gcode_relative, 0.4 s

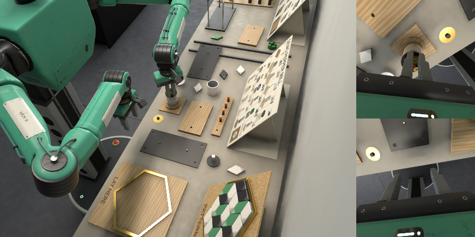R 370 -75 133, 0 0 -100, 0 -100 0, 59. L 446 138 98, 0 0 -100, -77 -64 0, 11. Base. Camera 879 -632 975, -31 56 -77, 92 37 -10

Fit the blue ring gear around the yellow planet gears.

T2 G91 G1 X0.0 Y0.0 Z0.0 A0.0 B0.0 C0.0 S25.6
